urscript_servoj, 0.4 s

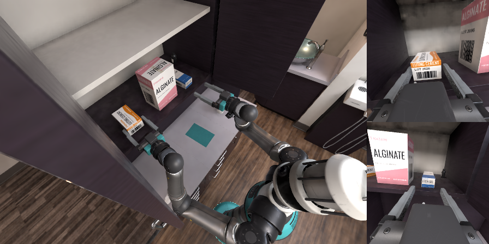R joints 68 23 -18 130 13 -102 28, 485 -166 726, 100 -1 0, -1 -100 0, 68. L joints 66 12 -11 109 11 -81 14, 584 153 725, 100 -8 0, -8 -100 0, 80. Torso joints 561. Camera 171 285 1254, 41 -41 -82, -77 -64 -7
servoj([1.1907, 0.4009, -0.3057, 2.2691, 0.2352, -1.7748, 0.4929]) # right
rq_move(38) # right
servoj([1.1434, 0.2113, -0.1970, 1.8955, 0.1889, -1.4100, 0.2366]) # left
rq_move(0) # left
set_torso([0.561])

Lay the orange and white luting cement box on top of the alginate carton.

servoj([1.1772, 0.1879, -0.2145, 1.7313, 0.1742, -1.2816, 0.2198]) # left
